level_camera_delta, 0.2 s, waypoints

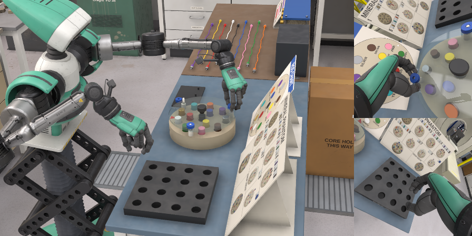R -166 858 1257, 0 100 0, 98 0 -19, 31, tips 15 24 124, 23 70 125, 6 70 125, -10 40 66, -22 39 59. L 154 942 1639, 0 100 1, -41 -1 91, 27, tips 16 -26 124, 24 -67 125, 6 -67 125, -10 -43 56, -22 -42 51. Base. Camera 1039, -3 52 86, 100 5 0

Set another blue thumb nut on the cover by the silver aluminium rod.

R500500499500500500499t500500500i500500500m500500500r500500500l500500500 L499499499500450500504t500502500i500498500m500498500r500500500l500500500 B500500500
